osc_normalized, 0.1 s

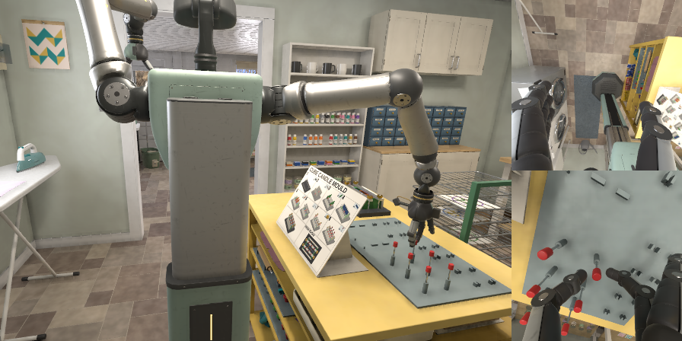R -69 -725 936, 0 -1 -100, 51 -86 1, 28, tips 0 -24 145, 23 101 130, 0 21 147, -23 99 132. L 504 223 1438, 0 0 -100, 0 -100 0, 126, tips 0 76 145, 23 -74 147, 0 -74 147, -23 -74 147. Base. Camera -876 39 1432, 94 -22 -26, -22 -98 3

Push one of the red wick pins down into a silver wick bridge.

[0.000, 0.000, 0.000, 0.000, 0.000, 0.000, 0.62, 0.000, 0.022, -0.002, 0.000, 0.000, 0.000, 0.000, -0.017, -0.003, 0.000, -0.001, 0.007, 0.000, 0.000, 0.000, 0.000, 0.000, 0.000, -1.00, 0.000, 0.000, 0.000, 0.000, 0.000, 0.000, 0.000, 0.000, 0.000, 0.000, 0.000, 0.000, 0.000, 0.000, 0.000]
